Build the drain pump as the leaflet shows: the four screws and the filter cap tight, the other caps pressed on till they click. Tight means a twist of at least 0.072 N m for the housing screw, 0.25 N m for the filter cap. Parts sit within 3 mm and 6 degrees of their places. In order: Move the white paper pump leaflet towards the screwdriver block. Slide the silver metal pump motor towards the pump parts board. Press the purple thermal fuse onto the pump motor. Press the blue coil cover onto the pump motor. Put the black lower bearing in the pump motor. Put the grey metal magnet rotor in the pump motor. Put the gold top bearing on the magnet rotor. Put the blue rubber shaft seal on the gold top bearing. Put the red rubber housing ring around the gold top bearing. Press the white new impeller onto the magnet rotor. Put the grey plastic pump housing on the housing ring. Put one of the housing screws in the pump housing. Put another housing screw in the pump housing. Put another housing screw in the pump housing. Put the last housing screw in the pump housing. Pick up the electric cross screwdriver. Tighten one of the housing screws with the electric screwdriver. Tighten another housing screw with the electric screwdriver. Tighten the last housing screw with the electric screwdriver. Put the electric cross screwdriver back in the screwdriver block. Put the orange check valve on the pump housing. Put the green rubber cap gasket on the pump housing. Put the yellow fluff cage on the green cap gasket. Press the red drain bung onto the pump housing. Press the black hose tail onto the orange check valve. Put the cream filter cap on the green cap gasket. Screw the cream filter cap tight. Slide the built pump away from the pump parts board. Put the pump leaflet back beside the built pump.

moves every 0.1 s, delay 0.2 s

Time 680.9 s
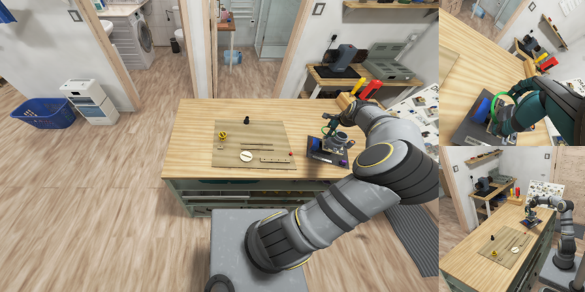C553 R625629368498600498558503582059t512501605i520572605m505572605e574561281 E500553

R528512500
R518517501
R508514501
hold
hold
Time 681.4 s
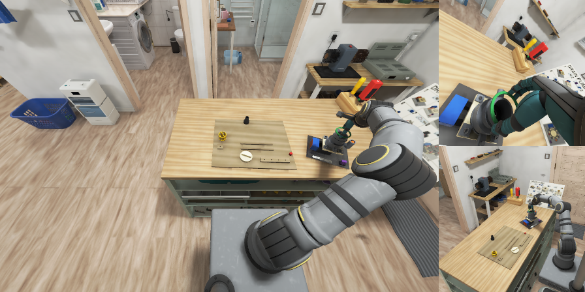C553 R640631367498600498567503575059t513501605i520572605m505572605e580569284 E500553

Rt499509500
hold
R500500500501500500500
R501500499503500502500
R501500498505500505500
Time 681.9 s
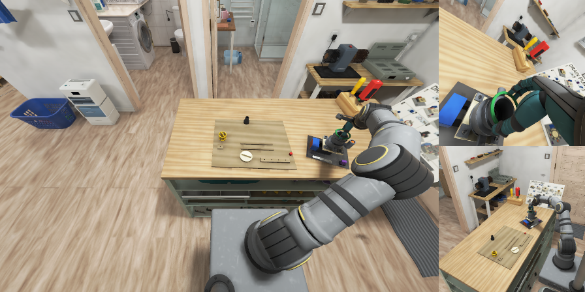C553 R642634367498600498566502575059t512501605i520572605m505572605e581569285 E500553

R501501497506500506500
R502501497507500506500
R501502498
R500502499502500503500
R500502500t501509501
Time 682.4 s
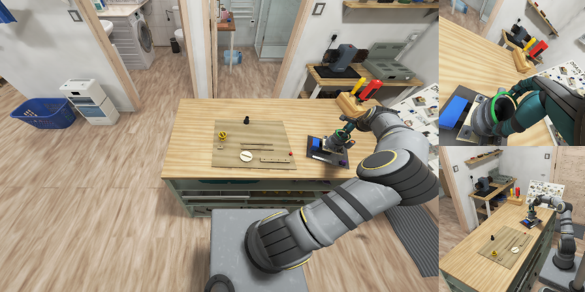C553 R642634367492600505566501575059t512501605i520572605m505572605e583570282 E500553

R500501500
R499501500
R497501501
R497500502500500499500
R497500503499500498500
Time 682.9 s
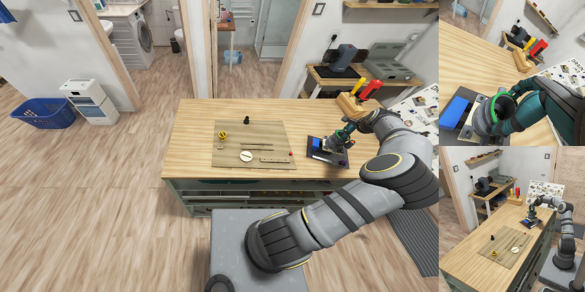C553 R642635366490599507566501575059t512501605i520572605m505572605e584571281 E500553

R497500502498500497500
R498501502497500496500
R499501501496500496500
R499502501495500495500
R499501501496500496500
